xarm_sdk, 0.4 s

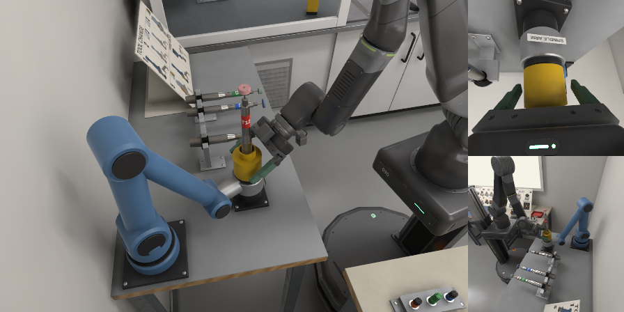R 551 -185 149, 82 7 -57, -8 100 0, 101. Camera 728 299 758, -20 -64 -75, -93 36 -6
arm.set_servo_cartesian([551.0, -184.5, 149.2, 179.6, 55.0, -175.5])
arm.set_gripper_position(780)

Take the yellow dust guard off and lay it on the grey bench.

arm.set_servo_cartesian([551.5, -184.1, 149.6, 179.5, 54.9, -175.6])
arm.set_gripper_position(471)
